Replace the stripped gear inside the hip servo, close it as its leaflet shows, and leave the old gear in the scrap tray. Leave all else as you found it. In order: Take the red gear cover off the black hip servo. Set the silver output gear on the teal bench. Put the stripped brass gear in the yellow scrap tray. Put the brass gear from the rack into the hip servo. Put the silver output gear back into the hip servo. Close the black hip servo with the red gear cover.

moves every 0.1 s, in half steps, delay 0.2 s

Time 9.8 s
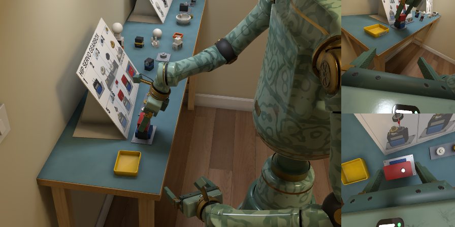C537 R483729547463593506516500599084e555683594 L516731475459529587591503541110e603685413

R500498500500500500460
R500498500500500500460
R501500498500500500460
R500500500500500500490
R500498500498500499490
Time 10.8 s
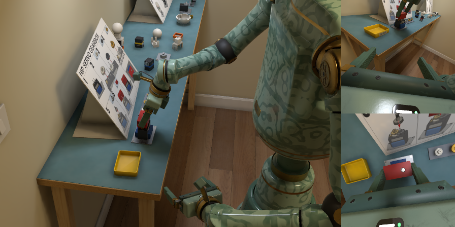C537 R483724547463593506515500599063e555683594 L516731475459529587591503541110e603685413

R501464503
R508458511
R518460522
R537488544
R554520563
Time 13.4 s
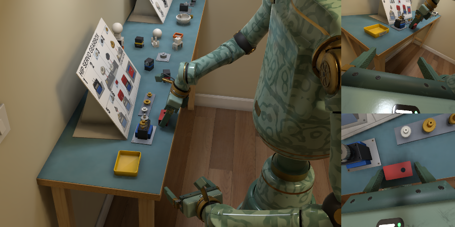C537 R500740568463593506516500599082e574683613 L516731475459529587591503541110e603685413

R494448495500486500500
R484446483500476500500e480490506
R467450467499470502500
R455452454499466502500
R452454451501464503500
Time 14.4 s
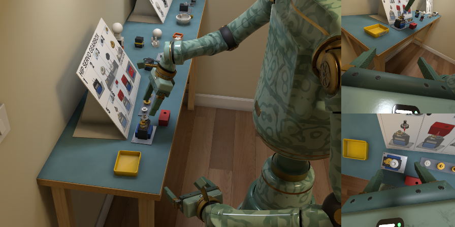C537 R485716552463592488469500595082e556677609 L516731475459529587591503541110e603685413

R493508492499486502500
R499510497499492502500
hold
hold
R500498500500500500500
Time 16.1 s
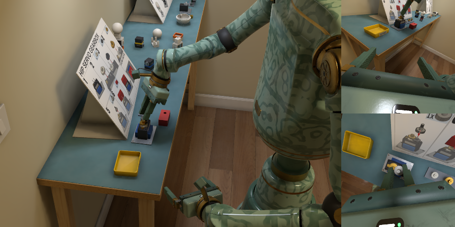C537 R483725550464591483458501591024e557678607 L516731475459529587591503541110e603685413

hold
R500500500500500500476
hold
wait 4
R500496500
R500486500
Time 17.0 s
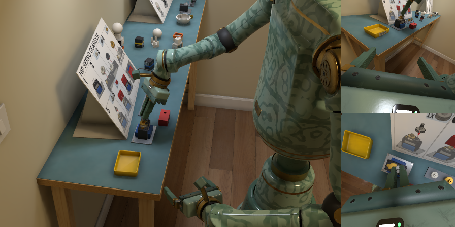C537 R483725550464592483458500591009e557678607 L516731475459529587591503541110e603685413

R502474501
R513468502500502500500
R530468501
R560484504500504500500
R579506506500506500500
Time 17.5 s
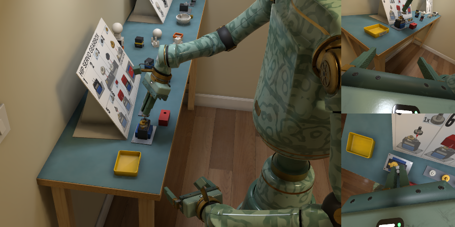C537 R485719550463591483459500591009e557677609 L516731475459529587591503541110e603685413

R564544504499508497500e550520515
R537574502499506497500e542524496
R513580500500504500500
R503566499502504501500
R502548501
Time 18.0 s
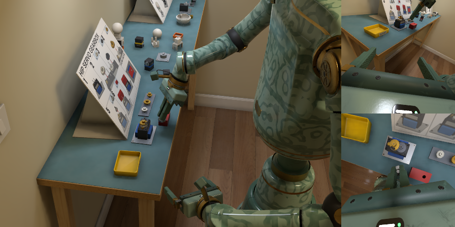C537 R498730551463592485463501593009e568681612 L516731475459529587591503541110e603685413

R502532501
R500522500
R500516500
R500508500
hold
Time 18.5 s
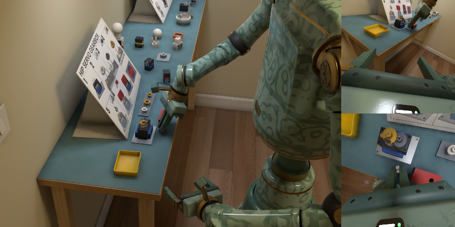C537 R498739551463592486465500594009e569683610 L516731475459529587591503541110e603685413

hold
R502500501498500499515
hold
hold
hold
R500496500
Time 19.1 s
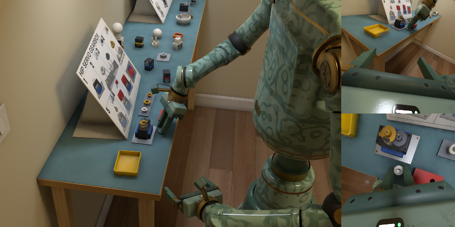C537 R498740551463592485465501594024e569683610 L516731475459529587591503541110e603685413

R500484500
R500466500
R498442499502494501500
R493424497502490501500e481486513
R471422491500486500500e464484501
R447432481500484500500
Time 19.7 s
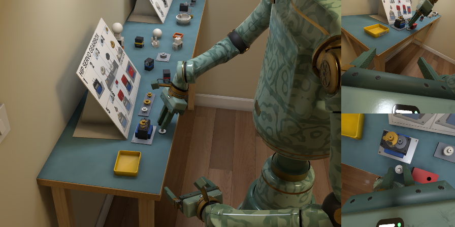C537 R498731551463592485462500593024e567680613 L516731475459529587591503541110e603685413

R430448476500486500500
R430468476500488500500
R452498484500490500500
R477526492499492502500
R495536497499494502500
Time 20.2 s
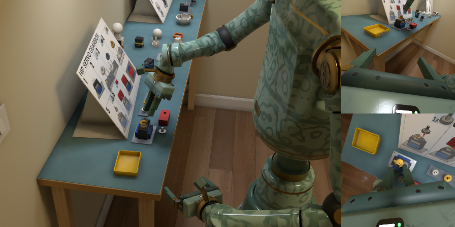C537 R483718545465592480451501587024e553676606 L516731475459529587591503541110e603685413

R500530500
R502524501
R502520501
hold
R501502498
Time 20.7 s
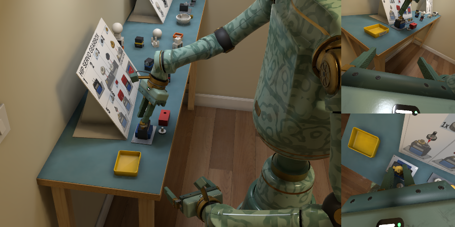C537 R482725545466591479448501586024e554678605 L516731475459529587591503541110e603685413

hold
hold
R500500500500500500476
hold
hold
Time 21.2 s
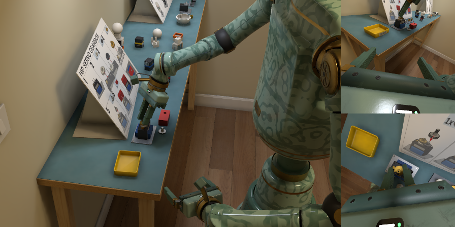C537 R482726545465591479448501586024e554678605 L516731475459529587591503541110e603685413

hold
R502496501
R502484501
R500472500
R500460500e493494501
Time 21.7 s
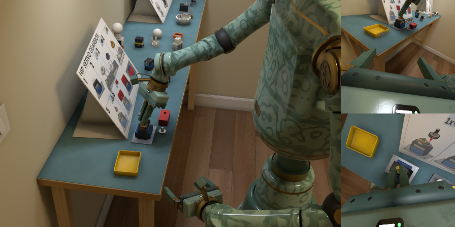C537 R482726545465591479448500586009e554678605 L516731475459529587591503541110e603685413

R498456495
R490476464
R478498430500502500500
R471514407
R470522400500502500500
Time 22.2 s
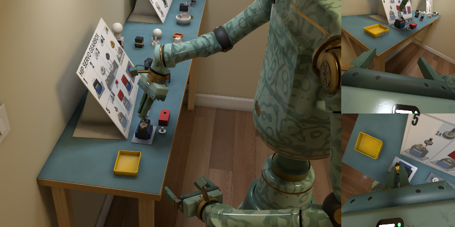C537 R480718540466591478448501586009e550677600 L516731475459529587591504541110e603685413

R473528399500502500500
R475528404499504502500
R478532421
R482536440
R491536467
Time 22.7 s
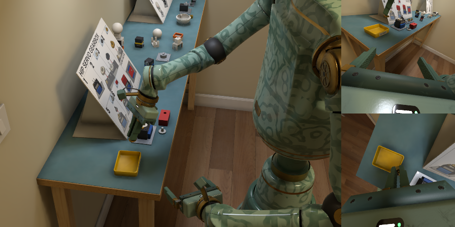C537 R473725514466592479451501587009e542675576 L516731475459529587591503541110e603685413

R497528488
R500516500
hold
hold
hold
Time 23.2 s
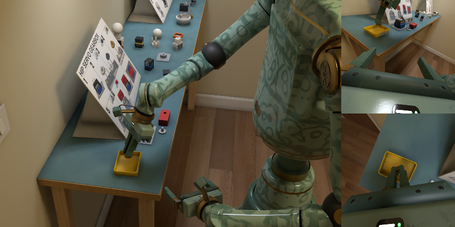C537 R471732508465591479451501587009e541675571 L516731475459529587591503541110e603685413

R500514500
R500526500
R501528498
R502524501
R502520501
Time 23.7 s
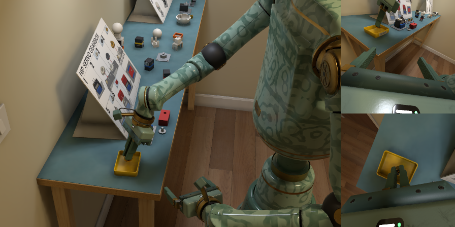C537 R471736508465591479451501587009e541675570 L516731475459529587591503541110e603685413

R500516500
R500508500
hold
hold
R502500501500500500527
hold
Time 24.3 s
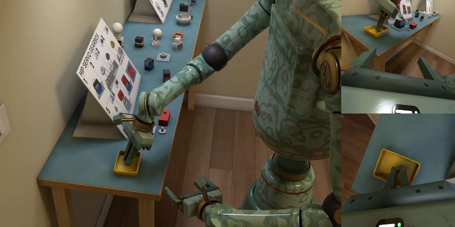C537 R471740508465591479451501587009e542675569 L516731475459529587591503541110e603685413

hold
hold
R500490500
R500472500
R499446502500504500500e500502509
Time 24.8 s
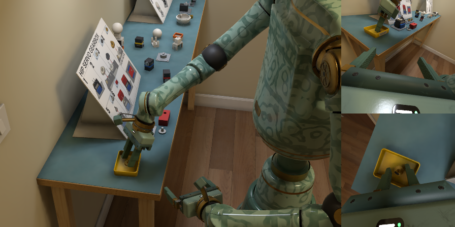C537 R471739508465591479451501587036e542675569 L516731475459529587591503541110e603685413

R500424504500508500500
R505422527500510500500
R508442562500512500500
R514468593501514498500
R516488607501512498500
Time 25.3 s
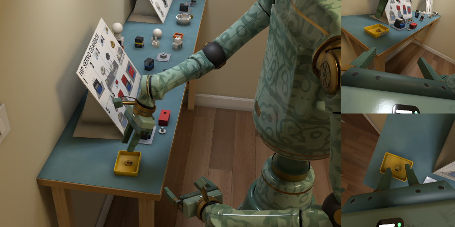C537 R472723514463591482457501590036e542676577 L516731475459529587591503541110e603685413

R516496612501512498500
R518500611501512498500e537508580
R518500611501512498500e541504577
R518502612501512498500
R518502612501512498500
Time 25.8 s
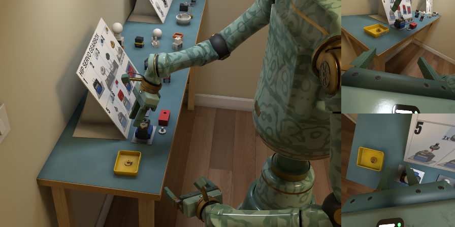C537 R476721542462591486467501594036e551679598 L516731475459529587591503541110e603685413

R517500610500512500500
R517498610500510500500
R517498610501510498500e542478566
R517502610501512498500e542478560
R516508607501512498500e542476555
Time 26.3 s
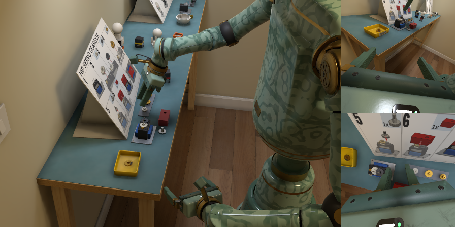C537 R480721572461592490477501597036e561674618 L516731475459529587591503541110e603685413

R514520591500512500500
R510540562500512500500
R505548536500510500500
R501540516
R502524505
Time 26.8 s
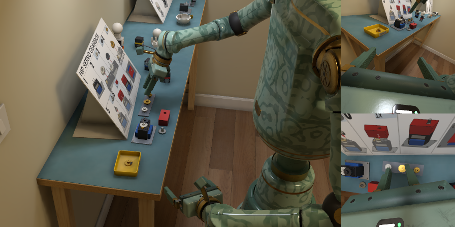C537 R483728592461592494487501599036e569671626 L516731475459529587591503541110e603685413

R502510501
hold
hold
hold
hold
R501508498500502500488
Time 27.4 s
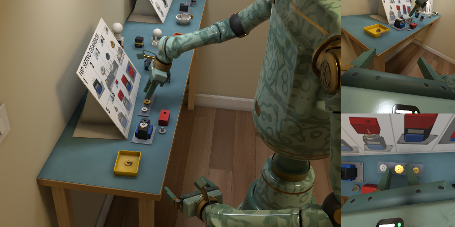C537 R483731593461592494488501599036e570672626 L516731475459529587591503541110e603685413

R499516497502502501500
R499520497
R500520500
R502518501
R500514500
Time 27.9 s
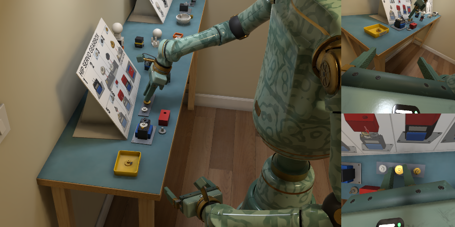C537 R483735592460592495488500599024e570673624 L516731475459529587591503541110e603685413

R500508500
hold
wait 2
R500500500500500500476
hold
hold
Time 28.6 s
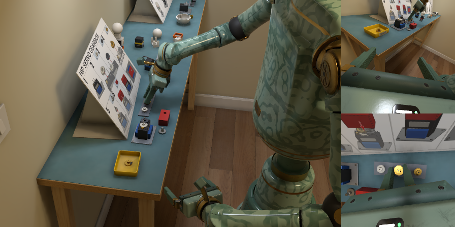C537 R483737592460592495488500599024e570674624 L516731475459529587591503541110e603685413

hold
R501492498
R501480498
R501464498500496500500
R501450494498492499500
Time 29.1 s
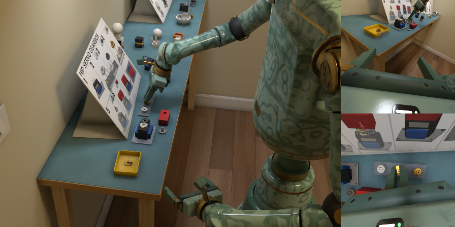C537 R483736592460592496488500599008e570673624 L516731475459529587591503541110e603685413

R499446473500488500500e490490506
R499454437500482500500e480504486
R498462411501480498500e470512470
R498466397499478497500e463514460
R496470396500478500500
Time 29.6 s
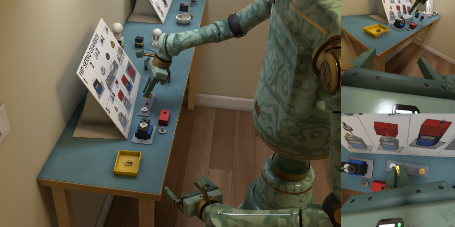C537 R483724581461592490476500597008e566672623 L516731475459529587591503541110e603685413

R496470396500480500500
R498470397498480499500
R500470398498480499500
R499486413498480499500e469512450
R501512438500482500500
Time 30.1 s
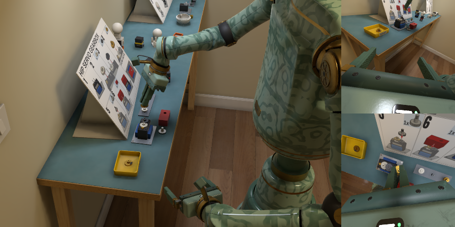C537 R482716553464592483458501591008e555675611 L516731475459529587591503541110e603685413

R500530467500486500500
R500530487499492502500
R501522498497496501500
hold
R501500503500500500500
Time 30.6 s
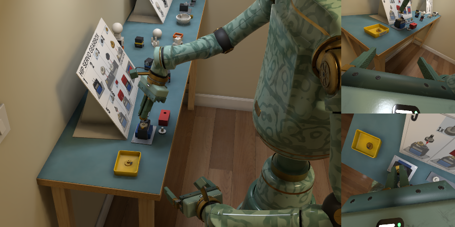C537 R482721544467592479449501586008e554678605 L516731475459529587591503541110e603685413

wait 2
R500500500
hold
R500504500501500498500
R499508502
R499510502
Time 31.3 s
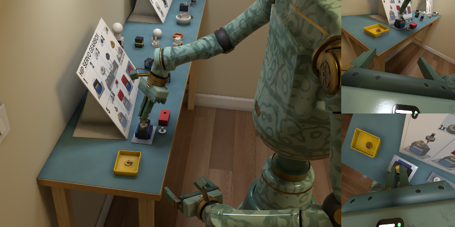C537 R482722545467592479449501586008e554678605 L516731475459529587591503541110e603685413

R502510501
R502512501502500501500
R500514500
R500512500
R500508500
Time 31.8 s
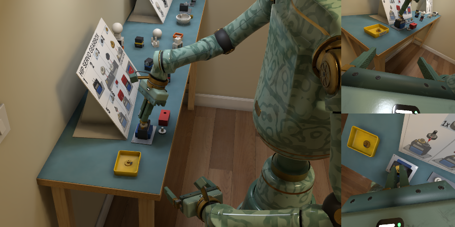C537 R482725545467592480449500586008e554678604 L516731475459529587591503541110e603685413

R500506500
hold
hold
hold
R500500500500500500528
hold
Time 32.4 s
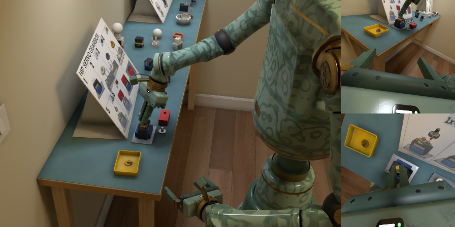C537 R482726545467592480449500586008e554679604 L516731475459529587591503541110e603685413

hold
hold
R502490501
R502474501
R512464503500504500500
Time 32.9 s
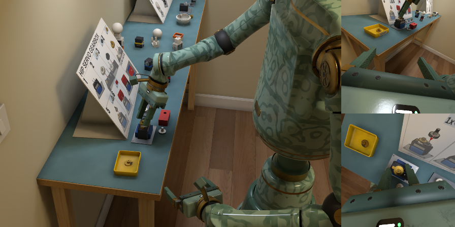C537 R482726545467592480448500586036e554678604 L516731475459529587591503541110e603685413

R532468511500512500500
R553490519500516500500e539510525
R570520524500516500500e559516530
R568542521500514500500e561518525
R548554516500512500500
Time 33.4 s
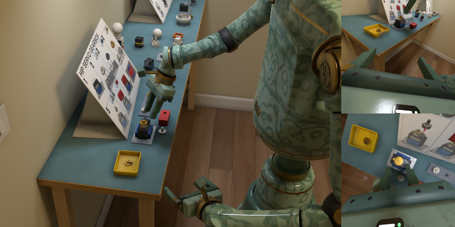C537 R492722548465592483457500590036e561679610 L516731475459529587591503541110e603685413

R525552508500510500500
R510540502500508500500
R504522502
R502508501
hold
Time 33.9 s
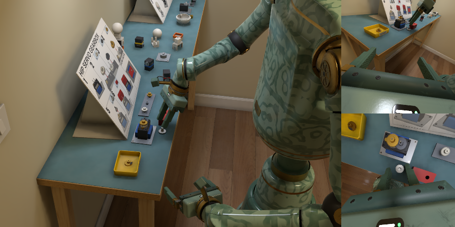C537 R499733551463592486465500594036e569682611 L516731475459529587591503541110e603685413

hold
hold
R498510499501500498488
R498520499
R498522499
R500520500
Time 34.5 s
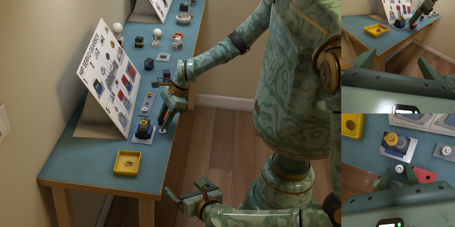C537 R498735551464592486465500594024e568683610 L516731475459529587591503541110e603685413

R500518500
R500516500
R500510500
hold
hold
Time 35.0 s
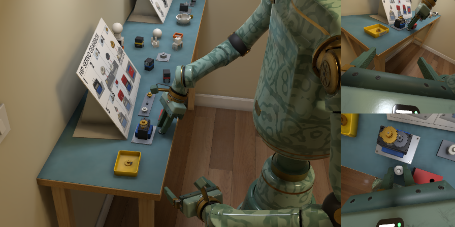C537 R498740551464592486465500593024e569683609 L516731475459529587591503541110e603685413

hold
R500498500500500500476
hold
hold
hold
R502490501
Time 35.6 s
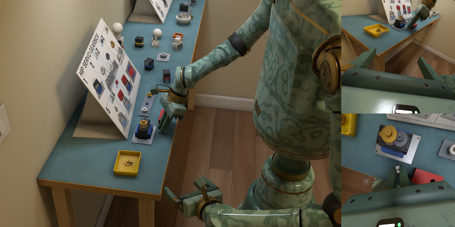C537 R498740551464592486465500593009e569683609 L516731475459529587591503541110e603685413

R502472501
R500446500500498500500e494494508
R498420499500496500500e486488511
R483412499500494500500e470482508
R454418498500492500500e450478494
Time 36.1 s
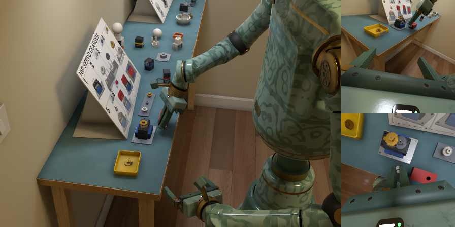C537 R498730551464592486463500593009e567682611 L516731475459529587591503541110e603685413

R433444497501494498500
R425474495500496500500
R443500495499496502500
R472516498
R496518500501498503500
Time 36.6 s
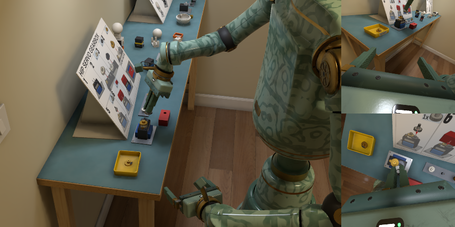C537 R483718550465592484459500591009e555677607 L516731475459529587591503541110e603685413

R502510501
R502504501500500500500
hold
hold
R502500501
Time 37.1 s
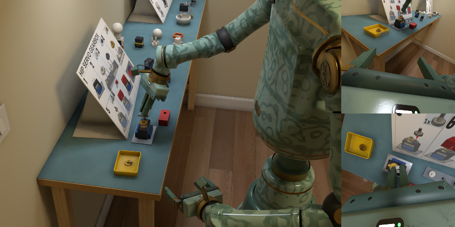C537 R482721550465592484458500591009e555678607 L516731475459529587591503541110e603685413

R502504501499500497500
R501508498
R501508498
R500508500
R500508500
R500510500
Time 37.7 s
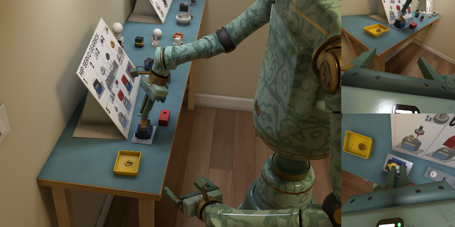C537 R482723550466593483458501591009e555678606 L516731475459529587591503541110e603685413

R500510500
R500506500
hold
hold
R500500500500500500540
R500500500500500500540
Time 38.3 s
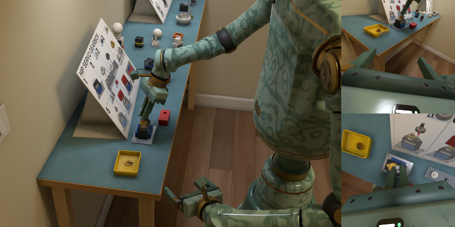C537 R482725550466593483458501591009e556678606 L516731475459529587591503541110e603685413

R500500500500500500540
R503500499500500500535
hold
hold
R500490500
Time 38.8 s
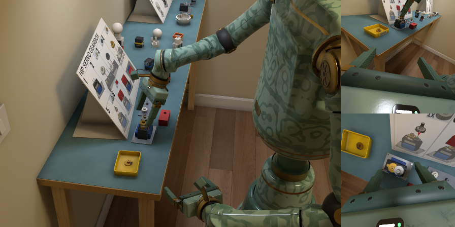C537 R483725550466593483458501591084e556678606 L516731475459529587591503541110e603685413

R499478502500502500500
R504472506500510500500
R513474515501520498500
R526488525501528498500e523510508
R536508537500532500500
